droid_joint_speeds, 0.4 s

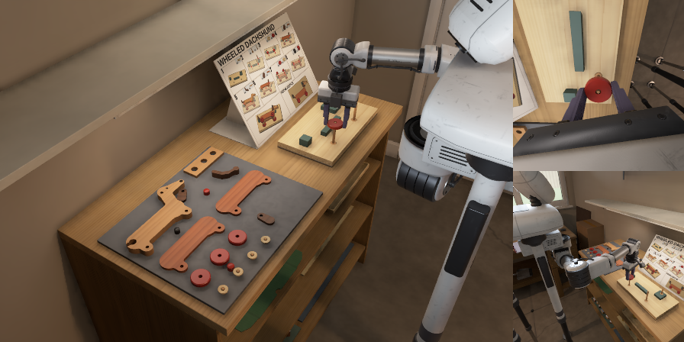R joints 98 103 -86 117 -77 88 -86, 576 -271 104, 0 0 -100, -97 -25 0, 45. Torso joints 620. Base. Camera 88 900 956, 42 -64 -64, -84 -54 -1

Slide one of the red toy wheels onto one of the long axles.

[-0.02, -0.14, -0.23, 0.05, -0.23, -0.15, 0.04, 0.66, 0.000, 0.000, 0.000, 0.000]
